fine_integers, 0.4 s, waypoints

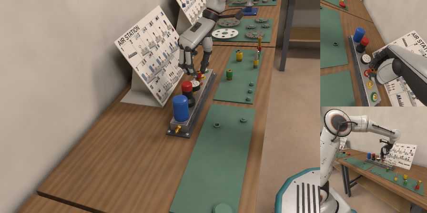R 665 -73 91, -2 1 -100, 68 73 -1, 16, tips 21 47 177, 34 85 178, 9 85 177, -14 58 82, -31 59 74. Base. Camera 396 801 598, 38 -72 -58, -92 -37 -13
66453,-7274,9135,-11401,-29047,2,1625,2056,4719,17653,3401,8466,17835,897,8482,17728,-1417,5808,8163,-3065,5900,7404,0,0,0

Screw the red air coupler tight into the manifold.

66412,-7184,9173,-18933,-25037,48,161,2325,5926,17353,3212,7738,17644,879,8024,17544,-1417,6008,7963,-3038,5960,7200,-16,-17,-1
